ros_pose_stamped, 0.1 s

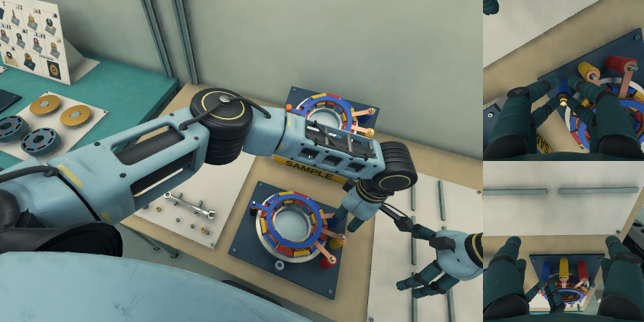R 351 -291 987, 0 26 -97, -100 1 0, 112, tips 19 -66 132, 19 66 131, -19 66 131, -19 -66 131. L 402 -155 976, -4 -8 -100, -89 46 0, 8, tips 18 12 131, 19 -12 131, -19 -12 131, -19 13 131. Base. Camera 119 24 1529, 51 21 -83, 38 -93 0
right_pose: {position: {x: 0.3511, y: -0.2906, z: 0.9868}, orientation: {x: -0.698, y: 0.705, z: 0.092, w: 0.091}}
right_gripper: {position: 0.1117}
right_thumb: {thumb_x: 0.0189, thumb_y: -0.0664, thumb_z: 0.1315}
right_index: {index_x: 0.0186, index_y: 0.0657, index_z: 0.1314}
right_middle: {middle_x: -0.0186, middle_y: 0.0657, middle_z: 0.1314}
right_ring: {ring_x: -0.0186, ring_y: -0.0659, ring_z: 0.1311}
left_pose: {position: {x: 0.4017, y: -0.1545, z: 0.9756}, orientation: {x: 0.520, y: -0.853, z: 0.022, w: 0.037}}
left_gripper: {position: 0.0078}
left_thumb: {thumb_x: 0.0184, thumb_y: 0.0119, thumb_z: 0.1314}
left_index: {index_x: 0.0186, index_y: -0.0121, index_z: 0.1309}
left_middle: {middle_x: -0.0186, middle_y: -0.0125, middle_z: 0.1311}
left_ring: {ring_x: -0.0186, ring_y: 0.0125, ring_z: 0.1312}
base: {forward: 0.0000, left: 0.0000, turn_left: 0.000}

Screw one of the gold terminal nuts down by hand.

right_pose: {position: {x: 0.3510, y: -0.2908, z: 0.9869}, orientation: {x: -0.697, y: 0.705, z: 0.091, w: 0.091}}
right_thumb: {thumb_x: 0.0190, thumb_y: -0.0663, thumb_z: 0.1316}
right_index: {index_x: 0.0186, index_y: 0.0656, index_z: 0.1315}
right_middle: {middle_x: -0.0186, middle_y: 0.0656, middle_z: 0.1315}
right_ring: {ring_x: -0.0186, ring_y: -0.0666, ring_z: 0.1312}
left_pose: {position: {x: 0.3981, y: -0.1522, z: 0.9759}, orientation: {x: 0.416, y: -0.908, z: 0.017, w: 0.040}}
left_gripper: {position: 0.0083}
left_thumb: {thumb_x: 0.0184, thumb_y: 0.0121, thumb_z: 0.1315}
left_index: {index_x: 0.0186, index_y: -0.0124, index_z: 0.1311}
left_middle: {middle_x: -0.0186, middle_y: -0.0057, middle_z: 0.1292}
left_ring: {ring_x: -0.0186, ring_y: 0.0068, ring_z: 0.1292}
base: {forward: 0.0002, left: 0.0001, turn_left: 0.000}
